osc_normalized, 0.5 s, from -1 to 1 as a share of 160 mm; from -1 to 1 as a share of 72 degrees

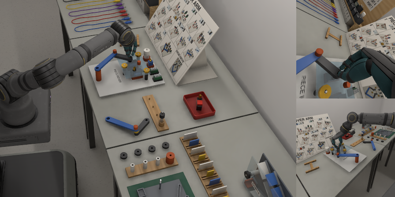R 529 139 88, 0 0 -100, 56 83 0, 4, tips 13 31 104, 17 47 105, 3 48 105. Camera 353 -1159 1134, 14 69 -71, 99 -16 4

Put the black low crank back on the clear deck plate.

[-0.001, -0.004, -0.002, 0.000, 0.000, 0.000, 0.77, -0.001, -0.039, 0.017, -0.001, 0.041, 0.015, 0.001, 0.025, 0.005]
